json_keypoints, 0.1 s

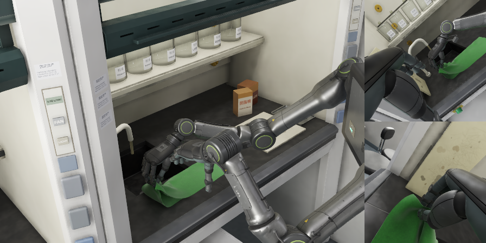R 867 -60 110, 22 20 -95, 70 65 30, 0, tips 19 49 147, 25 66 149, 5 67 149, -15 62 145, -33 64 130. L 686 205 343, 15 -20 -97, -55 80 -25, 114, tips 18 13 147, 25 -124 148, 5 -125 149, -15 -125 145, -33 -123 122. Camera 622 1296 1117, 8 -88 -47, -100 -7 -5
{"right": {"points": [841.1, -84.4, 224.6, 860.2, -66.5, 107.0, 874.3, -53.6, 113.0], "thumb": [19.3, 49.2, 146.6], "index": [24.9, 66.3, 149.1], "middle": [4.8, 67.1, 148.5], "ring": [-14.5, 62.1, 144.7], "little": [-32.8, 63.9, 130.1]}, "left": {"points": [668.4, 228.1, 459.7, 649.3, 258.0, 326.8, 723.6, 151.3, 359.9], "thumb": [17.9, 12.6, 147.0], "index": [25.0, -124.1, 148.4], "middle": [4.7, -124.5, 149.1], "ring": [-14.9, -125.3, 144.7], "little": [-33.4, -123.0, 122.4]}}

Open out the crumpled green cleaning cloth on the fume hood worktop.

{"right": {"points": [856.7, -61.8, 189.8, 880.9, -42.5, 73.4, 895.3, -30.4, 80.2], "thumb": [19.3, 54.4, 145.1], "index": [24.5, 60.4, 147.1], "middle": [5.0, 66.1, 148.4], "ring": [-14.5, 62.9, 144.7], "little": [-32.6, 64.6, 130.1]}, "left": {"points": [668.5, 228.0, 459.7, 649.3, 258.0, 326.9, 723.6, 151.2, 359.9], "index": [25.1, -124.1, 148.4]}}
